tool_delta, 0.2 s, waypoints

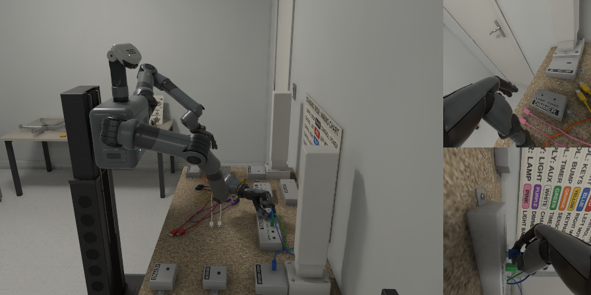R 189 747 1269, 29 50 -81, 94 -32 14, 0, tips 18 45 121, 25 66 127, 6 45 63, -14 43 56. L -78 661 1814, 9 99 -6, -58 1 -81, 96, tips 17 13 122, 29 -106 123, 6 -107 125, -18 -107 121. Base. Camera 808, 0 34 94, 100 0 0

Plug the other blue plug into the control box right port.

R505497502500500500500t512511495i500496499m500500500r500500500 L501500500 B500500500
